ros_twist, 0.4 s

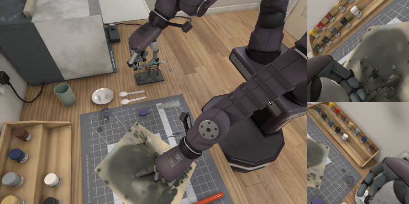R 725 -1 209, 1 1 -100, 96 29 1, 9, tips 16 24 122, 16 61 123, 6 35 80, -9 33 70, -22 32 63. L 728 314 28, -2 11 -99, -99 -17 0, 5, tips 16 -31 140, 21 -52 141, 4 -50 140, -9 -32 70, -22 -32 63. Camera 827 453 634, -17 -57 -80, -97 26 2

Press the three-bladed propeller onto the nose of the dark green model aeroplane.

right_twist: {linear: {x: 0.000, y: 0.000, z: 0.000}, angular: {x: 0.00, y: 0.00, z: 0.00}}
right_gripper: {position: 0.010}
right_thumb: {thumb_x: 0.000, thumb_y: 0.000, thumb_z: 0.000}
right_index: {index_x: 0.000, index_y: 0.000, index_z: 0.000}
right_middle: {middle_x: 0.000, middle_y: 0.000, middle_z: 0.000}
right_ring: {ring_x: 0.000, ring_y: 0.000, ring_z: 0.000}
right_little: {little_x: 0.000, little_y: 0.000, little_z: 0.000}
left_twist: {linear: {x: -0.002, y: 0.000, z: 0.015}, angular: {x: 0.00, y: 0.00, z: 0.00}}
left_gripper: {position: 0.000}
left_thumb: {thumb_x: -0.001, thumb_y: -0.006, thumb_z: 0.001}
left_index: {index_x: 0.001, index_y: 0.003, index_z: -0.001}
left_middle: {middle_x: -0.001, middle_y: -0.003, middle_z: 0.001}
left_ring: {ring_x: 0.000, ring_y: 0.000, ring_z: 0.000}
left_little: {little_x: 0.000, little_y: 0.000, little_z: 0.000}
